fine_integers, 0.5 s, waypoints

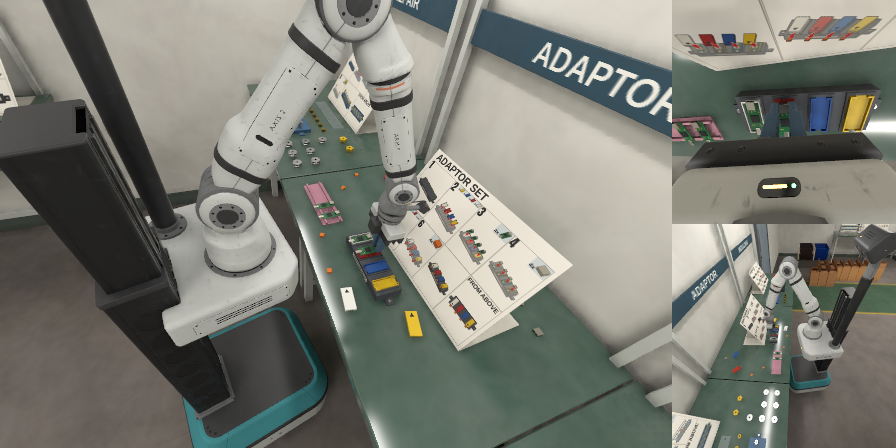R 405 -102 854, -2 10 -100, -20 -98 -9, 12. Base. Camera -18 -500 1480, 40 59 -70, 86 -51 7
40506,-10203,85448,-30324,2987,438,1204,0,0,0

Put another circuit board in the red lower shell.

40523,-10204,84910,-30360,2997,553,0,-3,0,0
